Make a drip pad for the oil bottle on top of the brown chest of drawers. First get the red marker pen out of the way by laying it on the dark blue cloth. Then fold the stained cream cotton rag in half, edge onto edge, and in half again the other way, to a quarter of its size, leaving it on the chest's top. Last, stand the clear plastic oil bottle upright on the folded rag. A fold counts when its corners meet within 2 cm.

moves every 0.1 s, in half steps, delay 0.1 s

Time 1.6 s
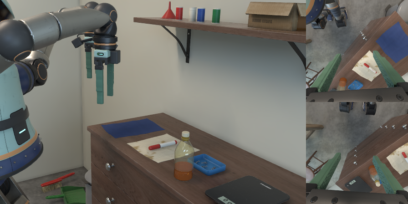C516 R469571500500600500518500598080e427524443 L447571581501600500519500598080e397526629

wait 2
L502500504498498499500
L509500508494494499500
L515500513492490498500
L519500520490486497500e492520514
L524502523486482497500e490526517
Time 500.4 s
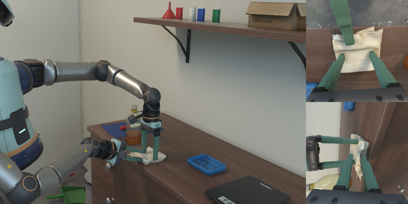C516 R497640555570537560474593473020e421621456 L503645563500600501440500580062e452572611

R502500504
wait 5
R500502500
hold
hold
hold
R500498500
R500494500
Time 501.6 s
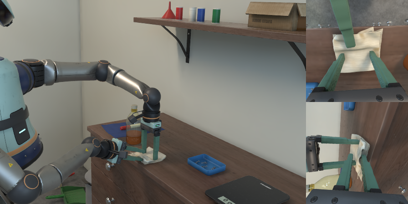C516 R497640556570537560474593473020e421621456 L503645563500600501440500580062e452572611

R501492498
R503492499
R505496503
R504498505
R503498502
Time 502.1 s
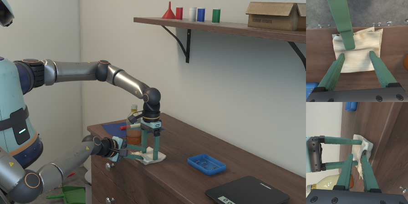C516 R497639556570537560474593473020e422620457 L503645563500600501440500580062e452572611

hold
hold
hold
R497502505
R495502509
R492502509
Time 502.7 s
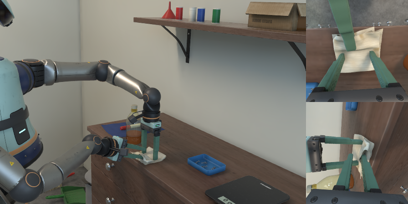C516 R497639557570537560474593473020e422620457 L503645563500600501440500580062e452572611

R492502509e505496503
R494500510
R496500507
hold
hold
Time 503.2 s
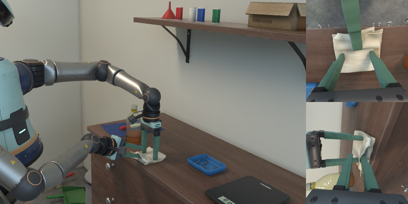C516 R495639559570538560474593473020e423620458 L503645563500600501440500580062e452572611

hold
R506498506
R511498509e514486508
R513498510
R511498509
R508498507
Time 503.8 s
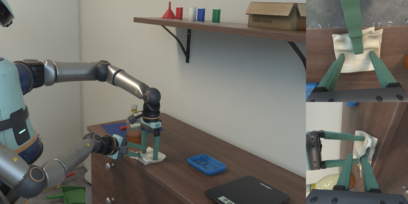C516 R497638561570537560474593473020e424618460 L503645563500600501440500580062e452572611

R503500502
hold
hold
Re506492497
Re518478492
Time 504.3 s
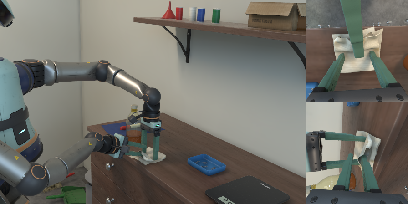C516 R498638561570537560474593473020e425616461 L503645563500600501440500580062e452572611

Re526466490
Re526464490
R501502498e522470494 L497498501
L499480502
R500498500 L502462501497500501500
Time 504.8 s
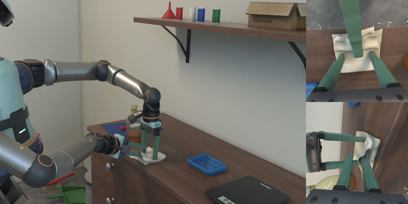C516 R498638561570537560474593473020e430610459 L503644563500600501440499580062e452572612

L501456498
R502498501 L500456500
R503496502501500498500 L500456500
R502494504 L500456500
R503494502501500498500 L498456499
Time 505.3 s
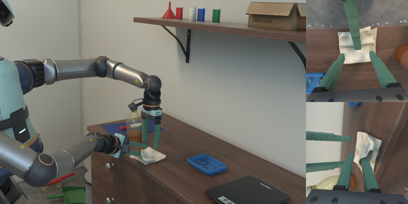C516 R499637562571537561474593474020e431609459 L503631563500600500440500580062e451567613

R505492503502500497500 L500456500
R507492504 L501456498
R509490505505500496500 L499456497
R513478510511500488500 L495458497
R517472514514500483500 L493466496
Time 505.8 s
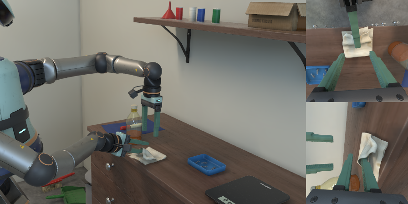C516 R501635563572532562478595477020e431609460 L503620563500600500440500580062e451564613

R520470514514500483500 L497482498
R516476512512500486500 L501494498
R508488507507500492500
L500500500
R500500500
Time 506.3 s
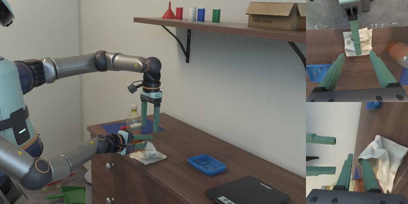C516 R504629566575517564489598486020e426615464 L502617562500600500440500580062e451562613

hold
hold
hold
R508500493 L498492503
R516500484 L495486504
R521498482501500498500 L496484502
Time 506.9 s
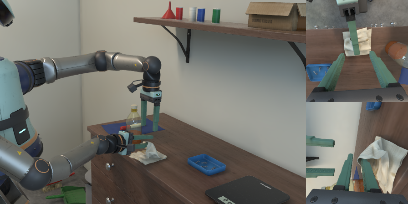C516 R506629564575517564489598486020e427614463 L502615563500600500440500580062e450562613

R522496485502500497500 L498486503
R523494488504500493500 L497486505
R522494489506500494500 L498488503e496488502
R522492494506500494500 L498490503
R521490496506500494500e495504513 L498490503
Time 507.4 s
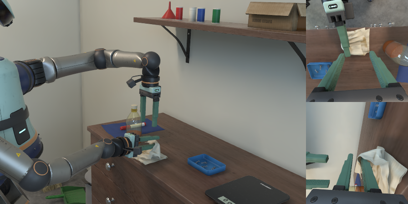C516 R512628561575512565493599490020e426615463 L501612564500600500440500580062e450560614

R512494500e498502508
R504498500501500498500e500500504
hold
hold
hold
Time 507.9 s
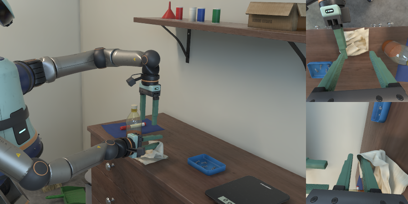C516 R514627561575509565496600491020e425616465 L501611564500600500440500580062e449559614

hold
hold
hold
R505492507495500504500 L496496502
R510486515493502508500 L494492506
R513484517492502509500 L493488508
